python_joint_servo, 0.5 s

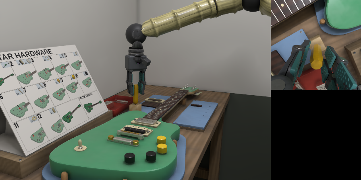R joints 124 49 40 85 -64 -70 73, 822 -451 112, 0 2 -100, 78 62 1, 34. Torso joints 633. Base. Camera 469 568 379, 32 -92 -24, -94 -33 0
arm.servo_j([2.168, 0.850, 0.696, 1.485, -1.114, -1.226, 1.280])
arm.gripper.move(0.034)
torso.move(0.633)
base.move(0.000, 0.000, 0.000)

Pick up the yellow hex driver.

arm.servo_j([2.159, 0.849, 0.691, 1.487, -1.116, -1.211, 1.272])
